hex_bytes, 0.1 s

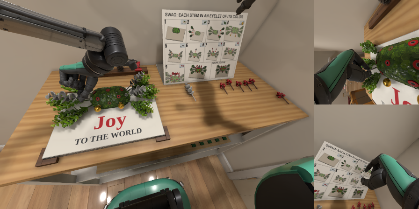R 223 34 379, 5 87 50, 11 -50 86, 10, tips 15 29 124, 15 65 125, 6 44 74, -10 40 66, -21 39 59. L -241 278 238, -39 80 -46, 78 2 -62, 0, tips 15 -37 125, 17 -51 126, 6 -43 68, -10 -41 60, -22 -41 55. Base. Head -14 36. Camera 1157, 5 78 62, 100 -7 0

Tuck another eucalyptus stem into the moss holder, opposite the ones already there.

800800800800800800E3B8008008008008008008008008008008008008008008008018017F27F97EC7F4FFE800800800800800800800800800800800800800800800800800800800800
